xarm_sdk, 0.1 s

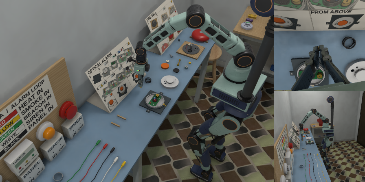R 516 279 865, 0 1 -100, 32 -95 0, 5. Base. Camera -217 1255 2046, 43 -55 -71, -79 -61 -1
arm.set_servo_cartesian([516.1, 278.8, 865.1, -179.7, -0.1, 18.9])
arm.set_gripper_position(28)
base.move(0.0, 0.0, 0.0)

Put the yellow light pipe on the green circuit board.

arm.set_servo_cartesian([476.7, 300.2, 879.1, -179.9, 0.3, 19.9])
arm.set_gripper_position(0)
